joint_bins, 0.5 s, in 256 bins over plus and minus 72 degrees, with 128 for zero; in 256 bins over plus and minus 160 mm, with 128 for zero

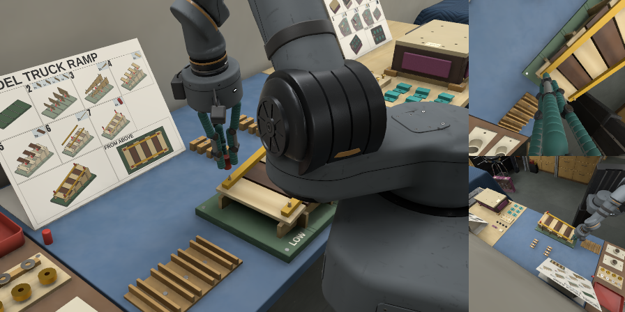R joints -37 83 35 114 -30 33 -14, 401 -208 110, -7 -18 -98, -36 -91 20, 14. Torso joints 827. Base. Camera 123 535 572, 29 -82 -50, -94 -33 0

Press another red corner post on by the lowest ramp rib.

127 130 133 128 126 123 132 1 128 128 128 128
